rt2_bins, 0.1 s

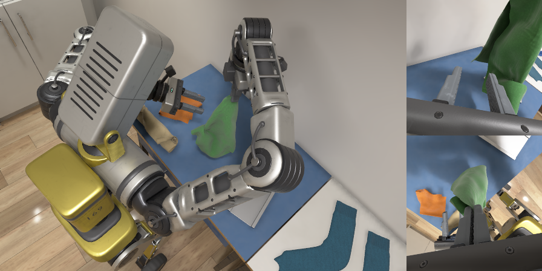R 380 -140 1202, 0 0 -100, -64 -77 0, 2. L 379 -31 1059, 59 -75 -30, -79 -62 0, 39. Base. Camera -84 -361 1789, 45 28 -85, 67 -73 11

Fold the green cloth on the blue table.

0 128 128 128 128 128 128 244 132 125 127 126 127 116 165 128 128 128
